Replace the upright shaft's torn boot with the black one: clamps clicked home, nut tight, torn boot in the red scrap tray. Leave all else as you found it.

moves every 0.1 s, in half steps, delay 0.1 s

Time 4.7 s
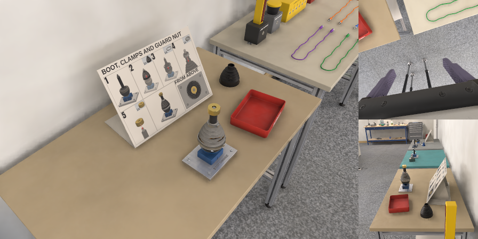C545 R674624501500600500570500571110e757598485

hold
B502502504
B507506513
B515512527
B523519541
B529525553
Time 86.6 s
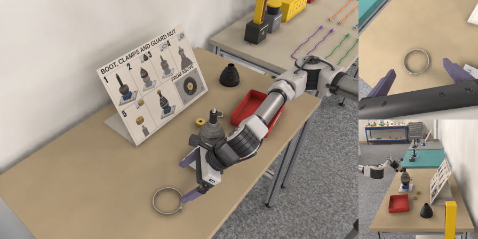C545 R498687374435576501501500600110e596640442

R536418520497532480461
R534420523495532481500
R533422525495532481500
R531424528493532481500
R532426532492532481500e499462496
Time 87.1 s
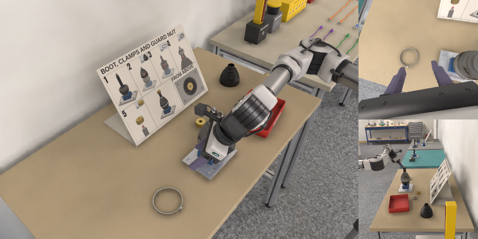C545 R507666380451586515529500596060e594625441

R533428537492532481500e504466499
R536434547492532481500e517446504
R536438557490532482500e533432511
R540452573488532484500e551426517
R538472584488532484500e554454522
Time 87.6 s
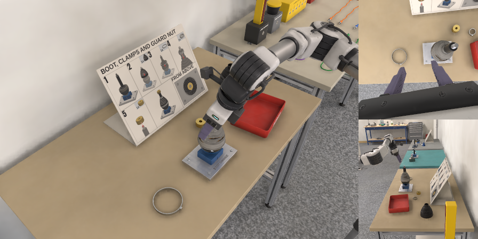C545 R516648391471594519555500583060e597612442

R533508589489530486500e549490525
R523540581489526488500e537524526
R511556557492518492500
R501554531
R498536511500504498500
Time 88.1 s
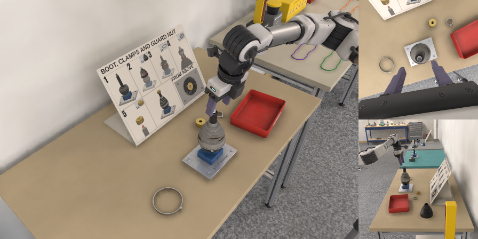C545 R523651411486598515574501568060e608610448

hold
hold
R500500500
R498504500
R495520505
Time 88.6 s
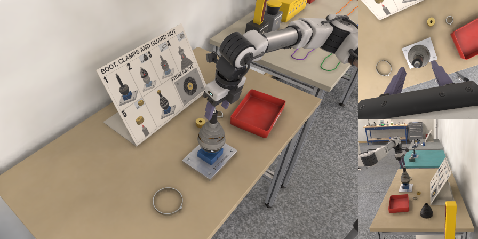C545 R523656413487598515575500566060e608612449

R494538510
R493548512
R492548510
R494542508
R495534505
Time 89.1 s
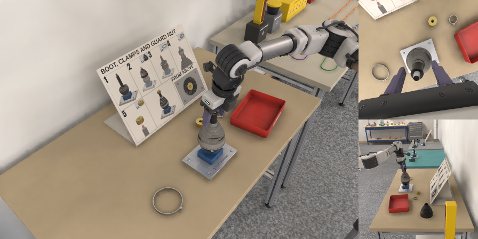C545 R521666415487598515575500566060e608616449

R497520503
hold
hold
R502500500500500500460
R500500500500500500460
R500500500500500500460
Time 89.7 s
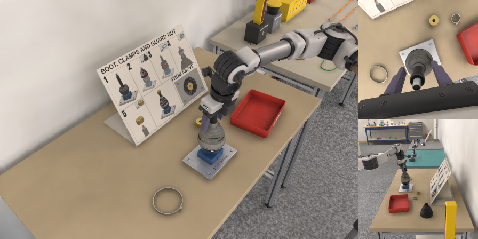C545 R520670415487598515575500566060e608619450

R500500500500498500460
R500500500500500500464
R500502502500500500500
hold
hold
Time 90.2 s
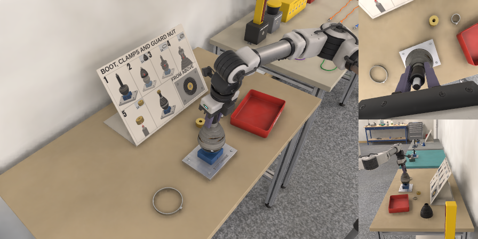C545 R520669415487598515574500567028e608619450

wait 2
R500494500
R500488500
R500478500
R500474502
R500464502
R500456500
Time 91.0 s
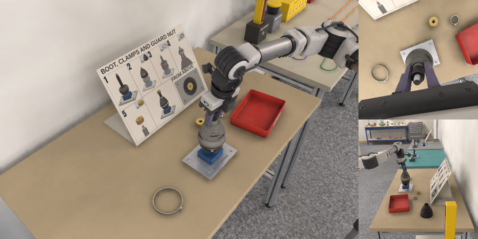C545 R520666415487598515574500567028e608617449

R500452500
R502456500
R502474500
hold
hold
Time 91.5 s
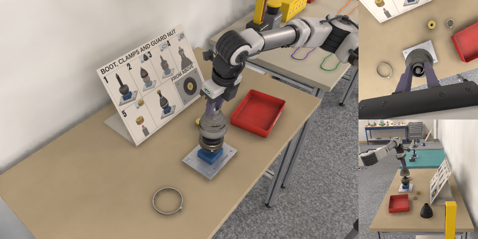C545 R521656415487598515574500567028e608611448

hold
hold
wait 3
R500472498
R500442498
R500418500e495466489
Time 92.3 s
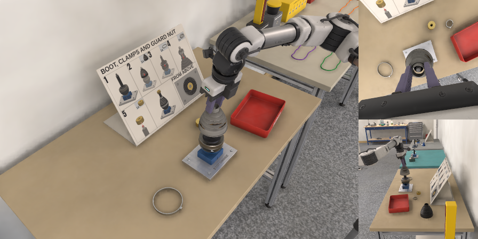C545 R520652415487598515574500567028e608611448

R502412501
R509412510
R522420522
R545444545
R565472567e578482527
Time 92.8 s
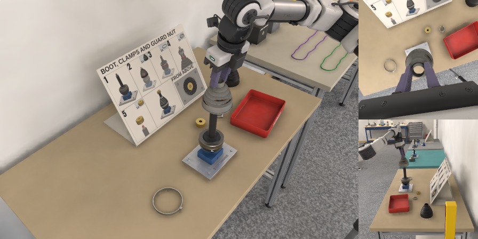C545 R523631418487598515574500567028e609601446

R574504579500498500500e598488531
R576526579500496500500e600506532
R575542575500494498500
R572552571500492498500
R569562568500492498500
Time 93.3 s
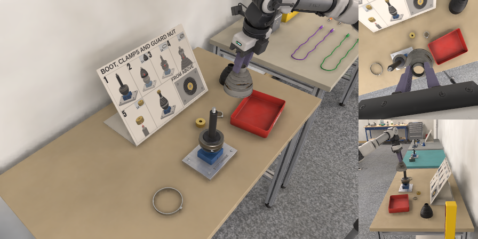C545 R542635438486598514572500569028e632601454

R566566565500492500500
R564572561500494500500
R561576558500494500500
R558582554500494500500
R555586551500494500500
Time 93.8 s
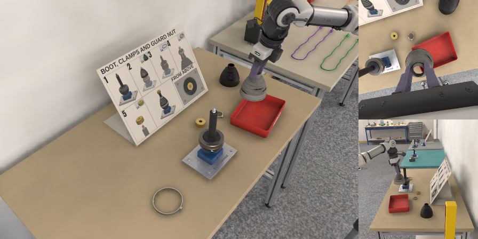C545 R559653454485598513567500574028e654614458

R552590547
R548594540
R538592530
R525588521
R513580511
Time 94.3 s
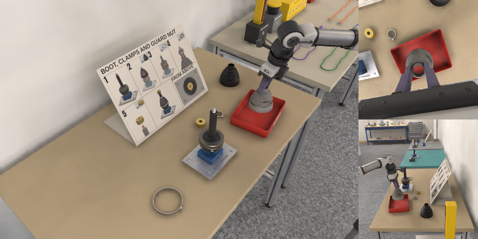C545 R571677465485598513566501575028e669628456

R505570505e507538496
R500550500e501530498
R500534500e500522498
R500516500
hold
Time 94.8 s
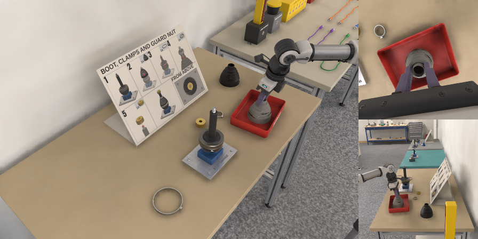C545 R572691466485598513566500575028e671637455

hold
R500502500
R500502500500500498520
R500500500
hold
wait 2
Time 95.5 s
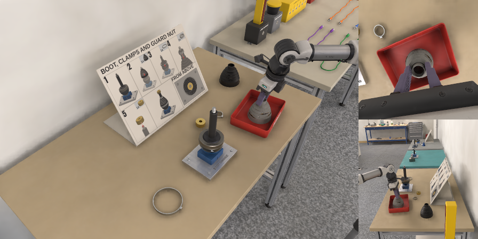C545 R572691466485598513566500575039e671637455

hold
hold
hold
R502474500
R504448501500502500500
R497430523500508500500
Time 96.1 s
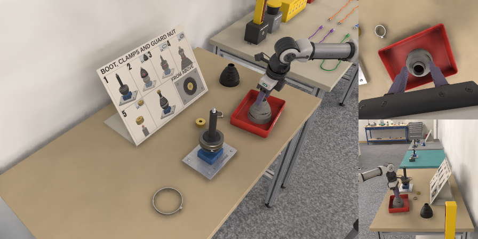C545 R572688466485598513566500575048e671636455

R487426548500514500518
R476434573500518500500
R469448587500522500500
R465462597500524502500
R462474599500524502500
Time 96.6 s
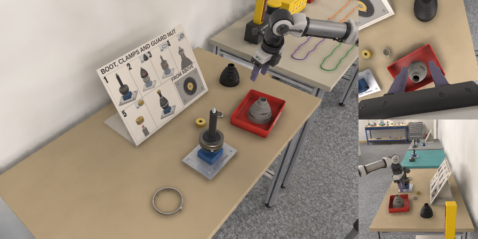C545 R567672482487598515576500564056e664626457

R460488602502524500500
R459498604502526500500e419498507
R458512602502524500500
R462528599502522500500
R463548589502518501500
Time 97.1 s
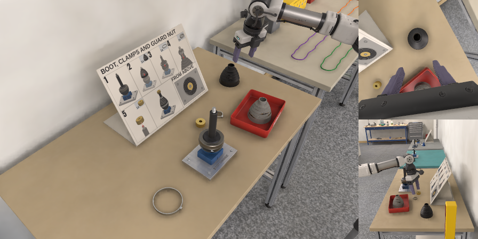C545 R556670508491598517588500547066e645623459

R468562575502514501500
R479568550502508500500
R490562527502504500500
R496540511
R499516504
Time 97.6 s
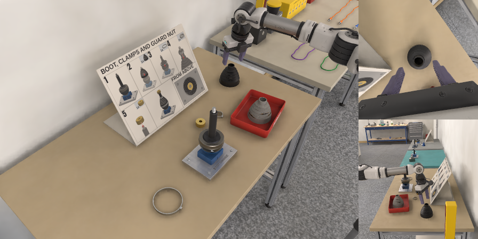C545 R550685522493598517592500538066e627629457

hold
hold
R499512506
R498526511
R496534511
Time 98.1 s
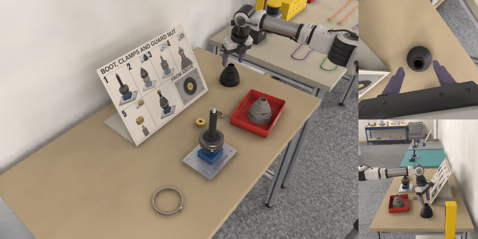C545 R550687523492598518592500538066e626630457

R498530509
R499518504
hold
hold
hold
R500500500500500500460
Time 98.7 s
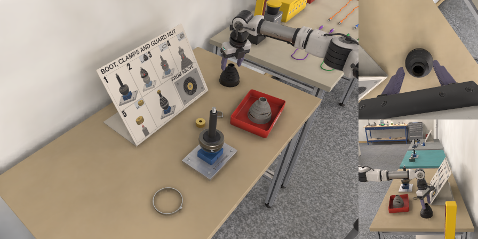C545 R550693524492598518592500539066e624633456

R500500500500500500460
R500500500500500500460
hold
R500500500500500500460
R500500500500500500470
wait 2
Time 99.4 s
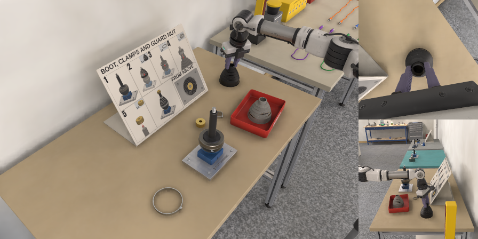C545 R550692524492598518592500539028e624633456

hold
hold
R500496500
R500484500
R498474500
R500468500
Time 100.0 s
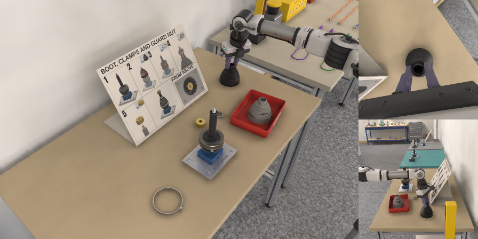C545 R550691524492598518592500539028e624632456

R500474500
hold
hold
hold
R496476493
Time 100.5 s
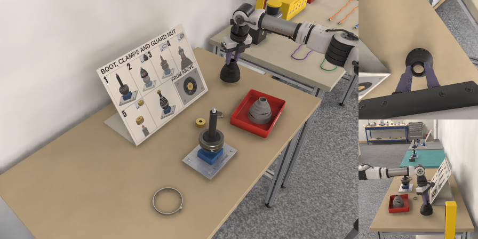C545 R550686524492598518592500538028e624630456

R493450481
R489428462
R482420442
R479420429
R477426419
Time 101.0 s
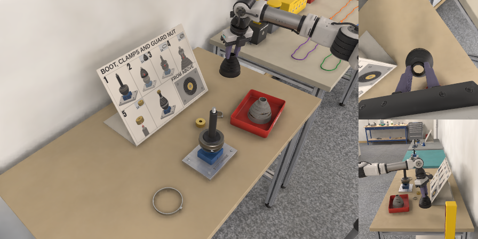C545 R547673517492598519592500538028e628624457

R476432415500498500500e515474501
R474434414500494500500
R473438412498490500500
R474440407498486499500
R474444405498482499500
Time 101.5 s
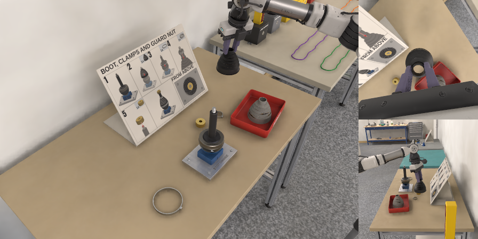C545 R541656496491598519591500542028e631616457

R474446405500478500500
R471448404500478500500
R473450402500478500500
R470454400498480500500
R473456402498482500500
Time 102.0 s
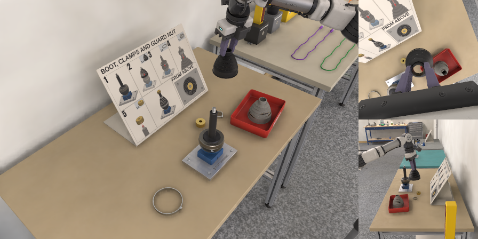C545 R535642471488598517582500558028e629608455

R472458400498486499500
R474462399500490500500
R474468397500494500500
R473472395e456486479
R471480396
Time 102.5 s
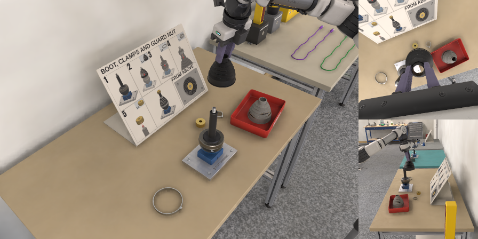C545 R528631444487598515575500566028e621601451

R471490396
R475510401
R480532414
R485560444
R492578473
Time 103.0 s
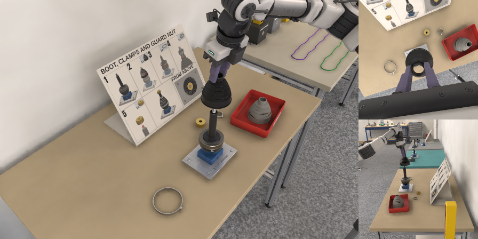C545 R522632419487598515575500567028e609600445

R498588492
R500584500
R500570500
R500552500
R500526500
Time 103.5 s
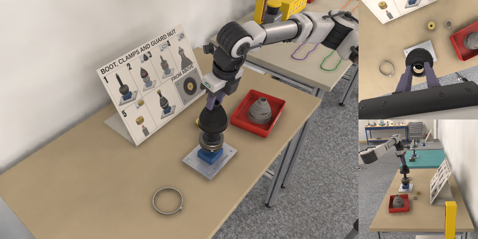C545 R521652415487598515575500567028e608609448

R500508502
hold
hold
R500504500
R500510500
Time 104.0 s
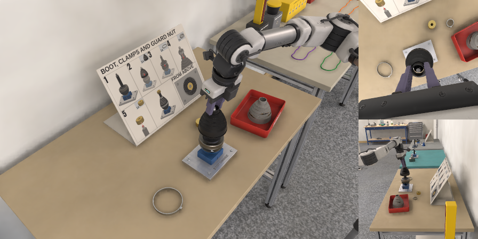C545 R521655415487598515574500567028e608611448

R500512500
R500510500
R500506500
hold
hold
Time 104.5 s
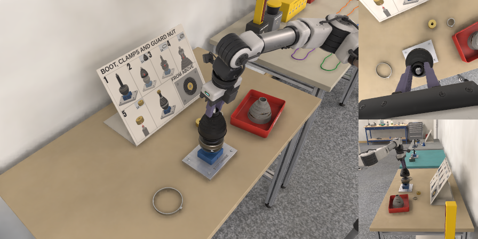C545 R521658415487598515574500567028e608612448

R500522500
R500540500
R500544500
R500536500
R500532500
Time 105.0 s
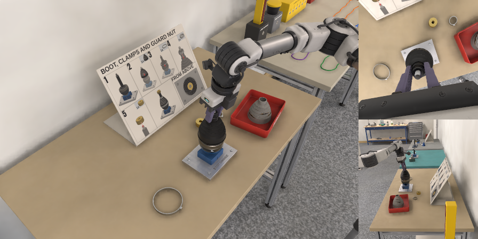C545 R521664415487598515574500567028e608615449

R500528500
R500518500
hold
hold
R500502500
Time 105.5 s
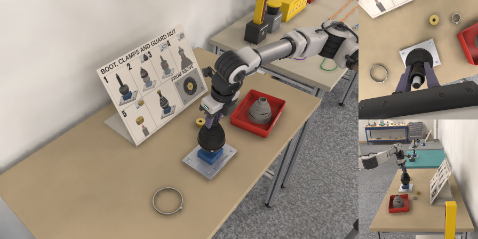C545 R521669415487598515574500567028e608617449

R500500500500500500527
hold
hold
hold
hold
hold
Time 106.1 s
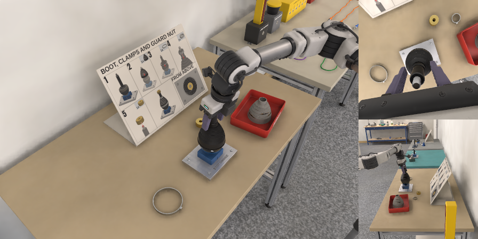C545 R521669415487598514574500567055e608617450

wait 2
R505474495
R508444490502498500500
R510418479505492503500e501464494
R507408468508482506540
R499420445511474510540
